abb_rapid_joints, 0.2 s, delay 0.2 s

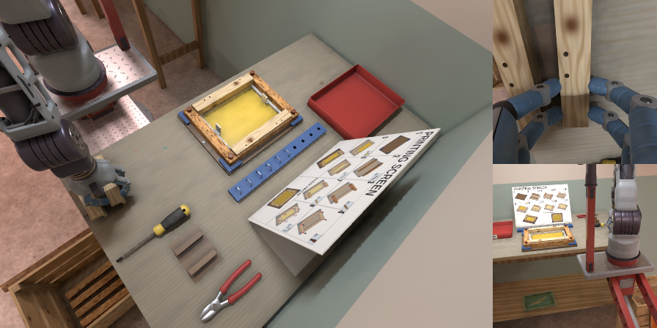R joints 15 24 132 0 25 -99, 679 -103 855, 0 0 -100, 12 99 0, 27, tips 18 -21 146, 18 22 146, -18 22 146, -18 -22 146. Torso joints 380. Base. Camera 1036 -15 1505, -27 35 -90, 65 75 10
MoveAbsJ [15.1,23.9,131.5,0.5,24.9,-98.6], vmax, fine, tool0;
g_MoveTo 27.4;
Set_thumb [18.3,-21.2,146.0];
Set_index [18.4,22.2,145.7];
Set_middle [-18.4,21.9,145.8];
Set_ring [-18.4,-21.5,145.6];
Set_torso [380.0];
Set_base [0.0,0.0,0.0];

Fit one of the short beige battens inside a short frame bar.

MoveAbsJ [15.1,23.5,131.5,0.5,25.4,-98.5], vmax, fine, tool0;
g_MoveTo 12.1;
Set_thumb [18.3,-12.9,143.6];
Set_index [18.4,9.9,141.8];
Set_middle [-18.4,9.6,142.0];
Set_ring [-18.4,-9.5,141.6];
Set_base [-0.1,0.0,0.0];
